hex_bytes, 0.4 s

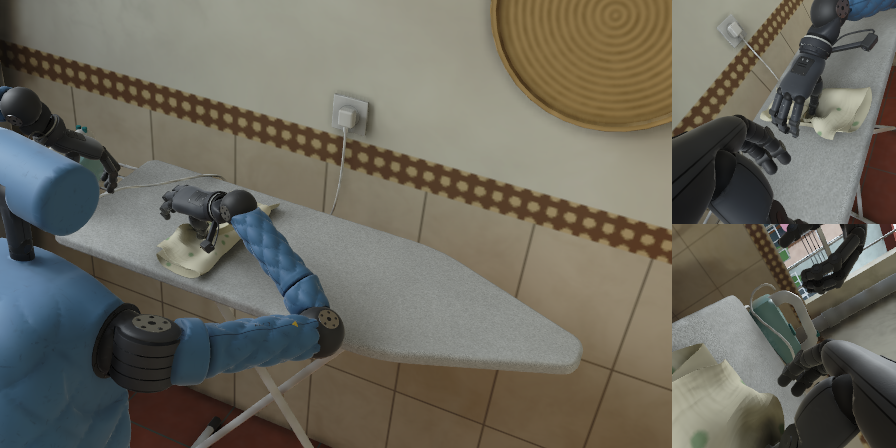R -252 1012 1453, -16 85 50, -83 -39 40, 66, tips 16 5 124, 27 87 124, 6 88 124, -16 88 121. L -433 908 1407, 0 100 0, -87 0 -49, 60, tips 17 -9 123, 27 -85 124, 6 -85 124, -16 -85 121. Camera 1930, 4 56 83, 100 -7 0

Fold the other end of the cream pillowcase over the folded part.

72F8178758008008004F78008008008008008008008008008008008007FF800800800800800612800800800800800800800800800800800800
